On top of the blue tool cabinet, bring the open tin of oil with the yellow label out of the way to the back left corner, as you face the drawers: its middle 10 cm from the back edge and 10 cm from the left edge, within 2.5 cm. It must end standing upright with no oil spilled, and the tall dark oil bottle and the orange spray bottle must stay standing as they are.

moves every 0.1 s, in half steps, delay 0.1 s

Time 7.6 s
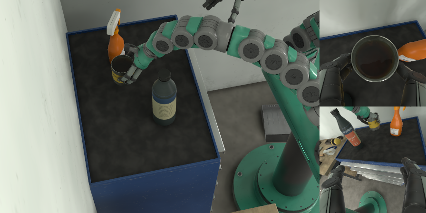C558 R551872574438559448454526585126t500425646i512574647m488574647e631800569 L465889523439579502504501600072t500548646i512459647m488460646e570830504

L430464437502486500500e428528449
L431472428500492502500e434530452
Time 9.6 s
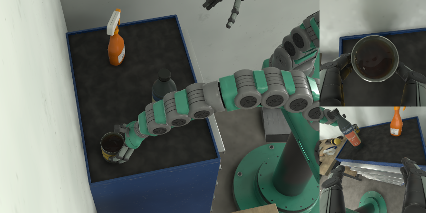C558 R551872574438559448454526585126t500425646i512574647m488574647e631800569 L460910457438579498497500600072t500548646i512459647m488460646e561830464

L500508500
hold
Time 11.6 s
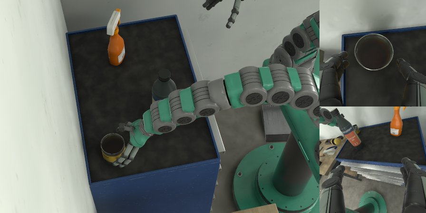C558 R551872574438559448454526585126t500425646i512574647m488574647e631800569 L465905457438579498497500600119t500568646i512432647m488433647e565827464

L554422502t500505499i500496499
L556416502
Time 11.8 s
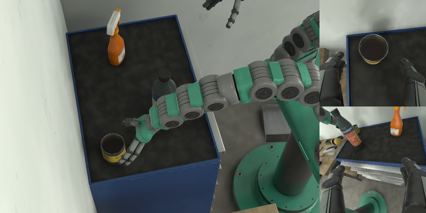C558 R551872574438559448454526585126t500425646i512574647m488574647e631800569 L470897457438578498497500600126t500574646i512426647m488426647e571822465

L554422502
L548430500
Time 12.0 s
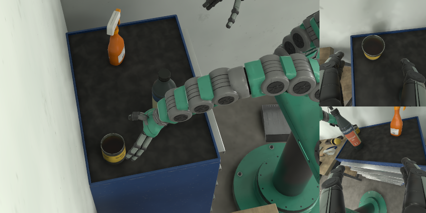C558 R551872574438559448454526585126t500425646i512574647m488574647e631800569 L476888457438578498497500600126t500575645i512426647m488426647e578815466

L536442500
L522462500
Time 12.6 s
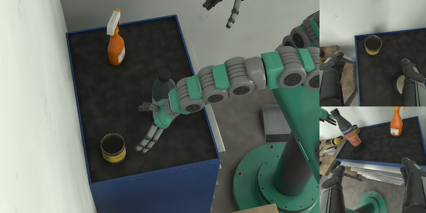C558 R551872574438559448454526585126t500425646i512574647m488574647e631800569 L484877457438579498497500600126t500575645i512426646m488426647e588807467

hold
hold
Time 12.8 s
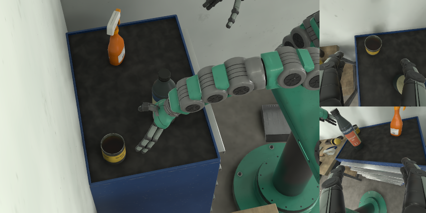C558 R551872574438559448454526585126t500425646i512574647m488574647e631800569 L484877457439579498497500600126t500575645i512426646m488426647e588807467

hold
hold
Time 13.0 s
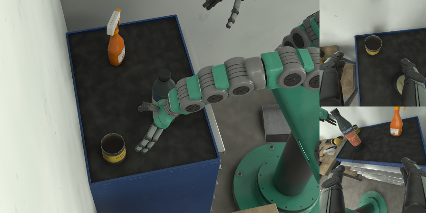C558 R551872574438559448454526585126t500425646i512574647m488574647e631800569 L484877457439579498497500600126t500575645i512426646m488426647e588807467

hold
hold
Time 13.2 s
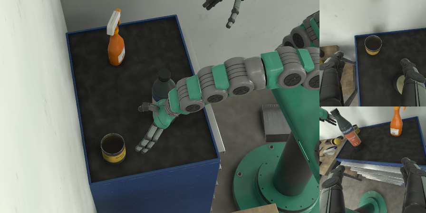C558 R551872574438559448454526585126t500425646i512574647m488574647e631800569 L484877457439579498497500600126t500575645i512426646m488426647e588807467

hold
hold
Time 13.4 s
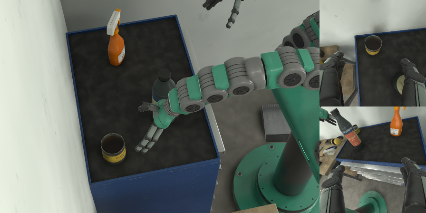C558 R551872574438559448454526585126t500425646i512574647m488574647e631800569 L484877457439579498497500600126t500575645i512426646m488426647e588807467

hold
hold
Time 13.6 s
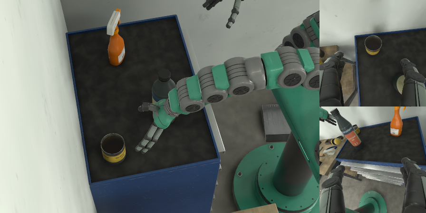C558 R551872574438559448454526585126t500425646i512574647m488574647e631800569 L484877457439579498497500600126t500575645i512426646m488426647e588807467

hold
hold
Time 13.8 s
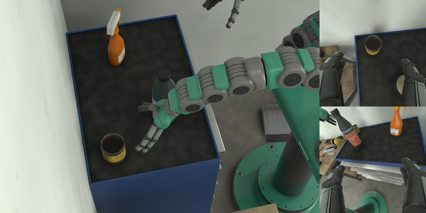C558 R551872574438559448454526585126t500425646i512574647m488574647e631800569 L484877457439579498497500600126t500575645i512426646m488426647e588807467

hold
hold
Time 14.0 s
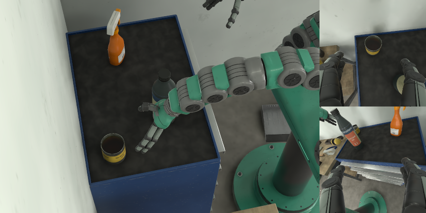C558 R551872574438559448454526585126t500425646i512574647m488574647e631800569 L484877457439579498497500600126t500575645i512426646m488426647e588807467

done
